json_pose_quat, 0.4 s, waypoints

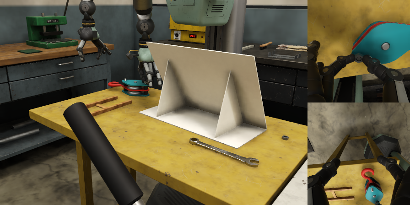R 461 -299 1002, 0 0 -100, -94 -33 0, 72, tips 0 -46 145, 23 103 129, 0 44 147, -23 102 129. L 295 -24 932, 0 0 -100, 9 -100 0, 11, tips 0 16 144, 23 -79 145, 0 -14 146, -23 -79 145. Base. Camera 864 1139 1263, -44 -84 -32, -89 46 0
{"right": {"position": [0.461, -0.299, 1.002], "rotation": [0.000, -0.816, 0.578, 0.000], "gripper": 0.072, "thumb": [0.000, -0.046, 0.145], "index": [0.023, 0.103, 0.129], "middle": [0.000, 0.044, 0.147], "ring": [-0.023, 0.102, 0.129]}, "left": {"position": [0.295, -0.024, 0.932], "rotation": [0.001, 0.999, 0.043, -0.001], "gripper": 0.011, "thumb": [0.000, 0.016, 0.144], "index": [0.023, -0.079, 0.145], "middle": [0.000, -0.014, 0.146], "ring": [-0.023, -0.079, 0.145]}, "base": [0.000, 0.000, 0.000]}

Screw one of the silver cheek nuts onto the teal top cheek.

{"right": {"position": [0.462, -0.299, 1.002], "index": [0.023, 0.102, 0.129], "ring": [-0.023, 0.103, 0.130]}, "left": {"position": [0.296, -0.024, 0.932], "rotation": [0.000, 0.977, -0.215, 0.001], "gripper": 0.000, "thumb": [0.000, 0.004, 0.140], "index": [0.023, -0.078, 0.145], "middle": [0.000, 0.004, 0.138]}}
